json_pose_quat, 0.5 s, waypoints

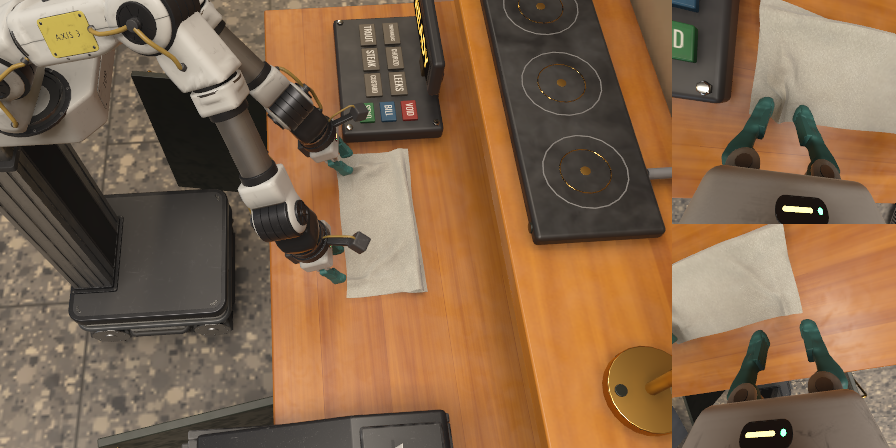R 517 -396 1000, 41 0 -91, 0 -100 0, 35. L 549 -164 944, 48 -3 -88, -7 -100 0, 22. Camera 492 -832 2013, 3 45 -89, 100 -7 0
{"right": {"position": [0.517, -0.396, 1.000], "rotation": [0.002, -0.978, 0.002, -0.209], "gripper": 0.035}, "left": {"position": [0.549, -0.164, 0.944], "rotation": [0.006, 0.968, -0.035, 0.249], "gripper": 0.022}}

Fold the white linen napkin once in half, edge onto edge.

{"right": {"rotation": [0.000, -0.976, 0.001, -0.216]}, "left": {"position": [0.555, -0.164, 0.914], "rotation": [0.007, 0.968, -0.033, 0.250], "gripper": 0.029}}
